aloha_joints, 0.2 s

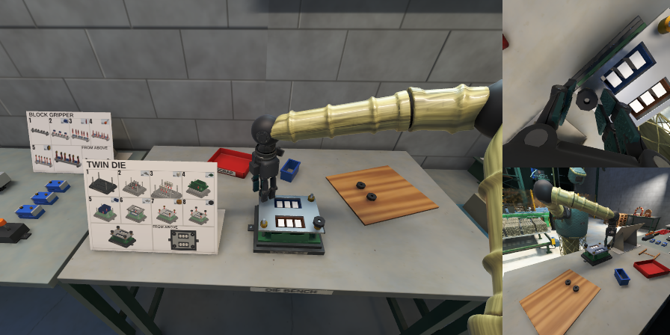R joints 113 33 65 110 -76 -72 -46, 677 -52 136, -1 0 -100, -89 -46 1, 45. Torso joints 638. Base. Camera 137 -2 659, 79 -1 -62, -1 -100 0
[1.964, 0.572, 1.130, 1.928, -1.323, -1.263, -0.810, 0.40, 0.638, 0.000, 0.000, 0.000]

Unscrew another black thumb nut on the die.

[1.992, 0.563, 1.099, 1.931, -1.311, -1.236, -0.367, 0.40, 0.637, 0.000, 0.000, 0.000]
